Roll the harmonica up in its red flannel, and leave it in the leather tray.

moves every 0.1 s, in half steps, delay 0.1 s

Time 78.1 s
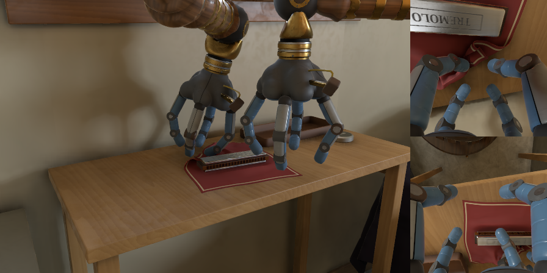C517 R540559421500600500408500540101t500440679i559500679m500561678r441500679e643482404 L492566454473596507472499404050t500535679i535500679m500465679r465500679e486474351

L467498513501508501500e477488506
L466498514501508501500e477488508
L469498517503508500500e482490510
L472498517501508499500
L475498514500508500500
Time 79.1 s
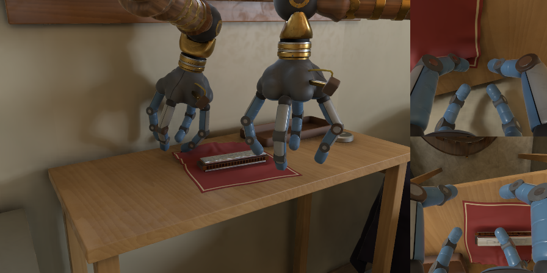C517 R540559421500600500408500540100t500440679i559500679m500560678r441500679e643483404 L479565461473596512461500408050t500535679i535500679m500465679r465500679e478470354

L507460490497486492500t500493497i489500496m500511496r511500496
R501498499 L510468490497478486500t500499499i498500499m500502499r502500499
L510482490497470483500t500495498i493500497m500506497r506500497
L510490490496466482500t500502502i504500502m500496502r496500502
L510492490496466482500t500499500i498500500m500502500r502500500
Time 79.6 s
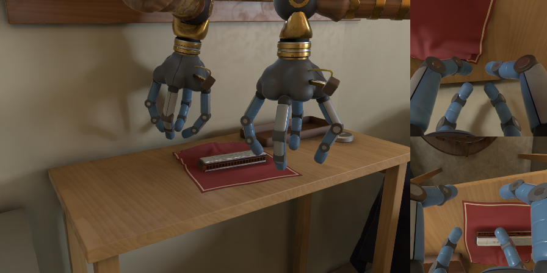C517 R540559421500600500408500540100t500440679i559500679m500560678r441500679e643482404 L482558458483598505480502402036t500528677i527500676m500473676r473500676e481472352

L510492490497468480500t500496498i492500497m500508497r508500497e521512504
L507492490497470480500t500502501i503500502m500497502r497500502
L506494492497476486500
L506496494499484490500
Li503500501
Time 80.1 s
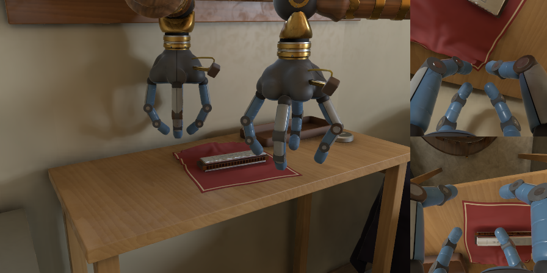C517 R540559421500600500408500540100t500440679i559500679m500560678r441500679e643483404 L484556456500600500508500400042t500531679i530500679m500469679r470500679e488476352

L503498497
hold
hold
R489502497
R475504494
R453508493e453474558
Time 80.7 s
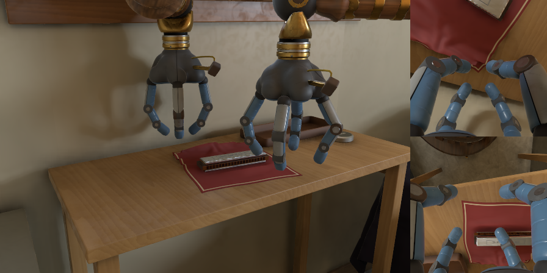C517 R539559420500600500408500540100t500440679i559500679m500560678r441500679e642482405 L484556456500600500508500400043t500531679i531500679m500469679r469500679e488476352

R438512491500498500500e435464562
R439518496e433468544
R455528497e449478522
R476528501
R492520503
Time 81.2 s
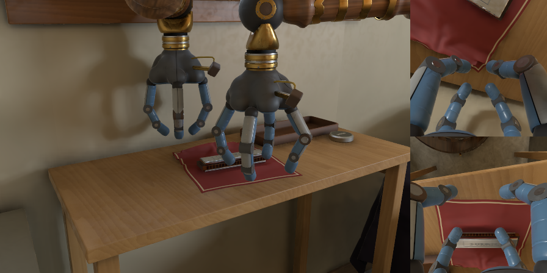C517 R524565419501600500408501539100t500440679i559500679m500560678r441500679e625474417 L484556456500600500508500400043t500531679i531500679m500469679r469500679e488476352

R499512504
R499504507
R494500514
R490498521
R489498525
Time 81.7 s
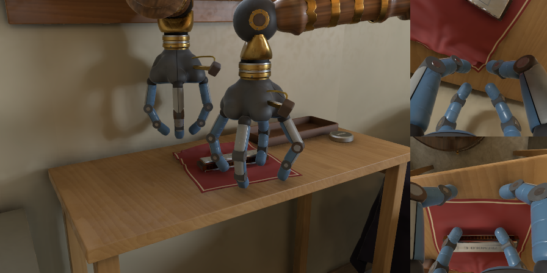C517 R522568421500600500408500539100t500440679i559500679m500560678r441500679e624473418 L484556456500600500508500400043t500531679i531500679m500469679r469500679e488476352

R490498524
R491498523
R496498516
R501496501
R506492492t500502500i498500500r501500500
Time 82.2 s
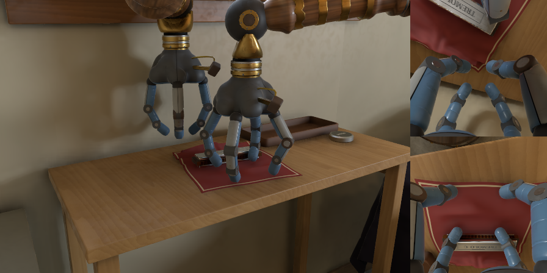C517 R519568428500600500408500539100t500440679i559500679m500560678r441500679e620471421 L484556456500600500508500400043t500531679i531500679m500469679r469500679e488476352

R516474493t500507500i493500500m500495501r507500500
R527450504t500512500i488500500m500489501r512500500
R537444531500496500500t500513499i487500499m500488500r513500499
R542458560500488500500t500513500i487500500m500487500r513500500e538498527
R545474582501480499500t500513500i487500500m500487500r512500500e532490538
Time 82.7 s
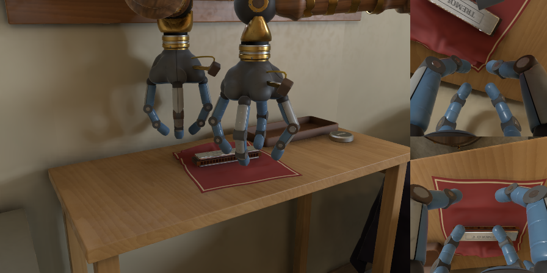C517 R524559430499600500407499538079t500452679i549500679m500551679r451500679e628473421 L484556456500600500508500400043t500531679i531500679m500469679r469500679e488476352

R545486596501478499500t500512500i487500500m500487500r512500500e527484541
R529494600499474499500t500506500i494500500m500489500r506500500
R508498605499470499500t500504500i495500500r506500500
R480502599501466499500t500503499i496500499m500497499r503500499
R456504589501466499500t500507497i489500496m500492496r510500496
